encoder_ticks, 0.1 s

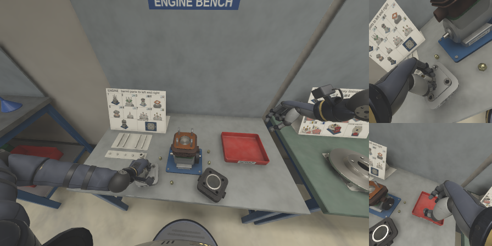R joints 96 85 -86 122 87 -56 47, 480 -290 370, 0 39 -92, 100 0 0, 17, tips 15 24 124, 15 69 125, 7 44 74, -10 40 66, -21 39 59. L joints 66 62 -122 128 -3 -60 105, 382 230 55, 4 -2 -100, -100 4 -4, 16, tips 15 -32 124, 24 -62 125, 6 -65 125, -10 -43 56, -22 -42 51. Torso joints 752. Base. Head 5 46. Camera 131 7 705, 70 6 -72, 8 -100 0
3141,3012,1066,3435,3043,1411,2588,17,15,24,124,15,69,125,7,44,74,-10,40,66,-21,39,59,2801,2754,663,3499,2015,1363,3239,16,15,-32,124,24,-62,125,6,-65,125,-10,-43,56,-22,-42,51,752,0,0,2048,2102,2568

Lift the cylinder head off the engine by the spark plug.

3141,3012,1066,3435,3044,1411,2588,17,15,24,124,15,69,125,7,44,74,-10,40,66,-21,39,59,2801,2755,663,3501,2016,1361,3238,21,15,-29,124,24,-65,125,7,-68,125,-10,-43,56,-22,-42,51,752,0,0,2048,2102,2568
